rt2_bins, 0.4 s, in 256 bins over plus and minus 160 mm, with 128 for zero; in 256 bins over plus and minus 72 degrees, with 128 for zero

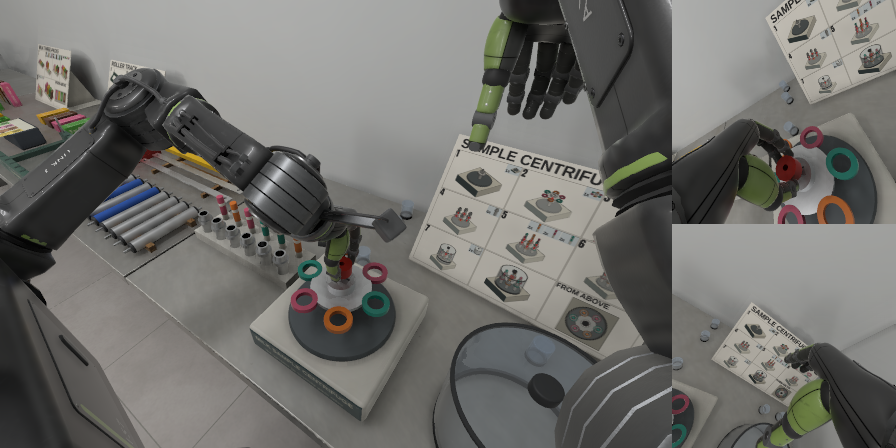R 520 -212 422, 0 0 -100, 100 0 0, 96, tips 15 -12 123, 21 106 124, 4 106 125, -13 107 122, -28 104 102. L 426 -67 184, 0 0 -100, -94 -35 0, 25, tips 15 -26 124, 24 -66 125, 6 -65 125, -10 -43 56, -22 -42 51. Base. Camera 164 -307 550, 57 54 -62, 67 -74 -3

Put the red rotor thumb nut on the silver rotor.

0 128 128 128 128 128 128 0 128 128 128 128 128 128 128 128 128 128 128 128 128 128 128 128 128 123 128 128 128 230 128 128 128 127 129 127 128 127 128 128 128 128 128 128 128 128 128 128
